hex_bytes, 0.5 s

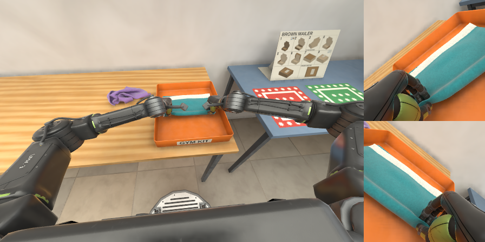R 149 489 448, -8 99 12, -16 -13 98, 3, tips 18 41 122, 20 59 125, 4 59 125, -13 55 122, -28 57 109. L -67 488 434, 6 99 14, -2 14 -99, 6, tips 18 -42 122, 20 -62 125, 4 -63 124, -12 -58 122, -28 -60 109. Base. Head -5 52. Camera 527, 0 79 61, 100 0 0

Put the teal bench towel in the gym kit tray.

8266A37D78C2802805FFF8008008008008008008087EF8018008008007FF7F380082995D7DA7498027F2FFF8007EE7FB800800800800800800800800800800800800800800800800800
